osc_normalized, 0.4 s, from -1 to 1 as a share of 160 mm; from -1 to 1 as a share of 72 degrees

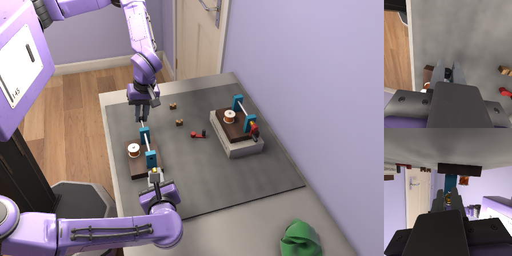R 518 -165 75, -26 91 -33, -90 -35 -26, 15. L 431 59 81, -16 -6 -99, 92 36 -17, 17. Base. Camera 635 -656 790, -3 69 -72, 100 8 3

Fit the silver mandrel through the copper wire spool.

[0.000, 0.000, 0.000, 0.000, 0.000, 0.000, 0.82, 0.009, -0.033, 0.004, 0.000, 0.000, 0.000, 0.80, 0.000, 0.000, 0.000]
